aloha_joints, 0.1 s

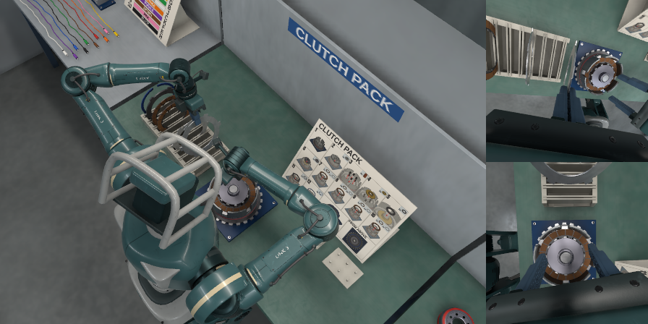R joints 104 4 -93 110 -85 65 1, 299 133 1050, 3 33 -94, 96 25 12, 72. L joints 16 112 -1 126 -52 82 35, 303 323 1128, 1 -24 -97, 6 -97 24, 2. Torso joints 430. Base. Camera -36 -442 2328, 27 40 -88, 82 -58 -1
[0.284, 1.953, -0.025, 2.192, -0.916, 1.434, 0.614, 0.02, 1.815, 0.062, -1.629, 1.919, -1.484, 1.139, 0.023, 0.65, 0.430, 0.000, 0.000, 0.000]

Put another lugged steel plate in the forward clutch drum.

[0.365, 1.882, -0.079, 2.203, -0.823, 1.398, 0.623, 0.00, 1.790, 0.132, -1.579, 1.980, -1.533, 1.050, -0.049, 0.65, 0.431, 0.000, 0.000, 0.000]
